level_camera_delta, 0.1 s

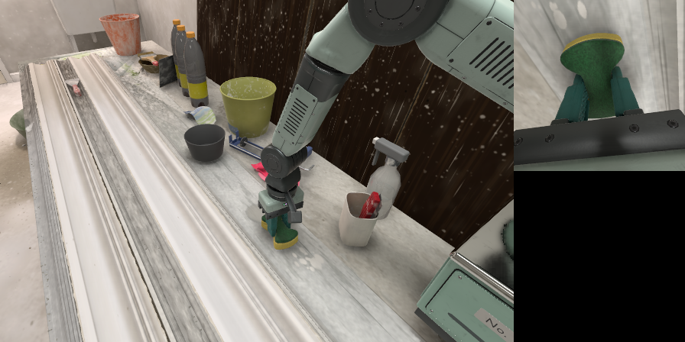R 55 565 466, 0 100 -1, -91 0 -42, 31. Camera 1288, 0 63 77, 100 0 0

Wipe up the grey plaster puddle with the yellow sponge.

R500503501501500500496
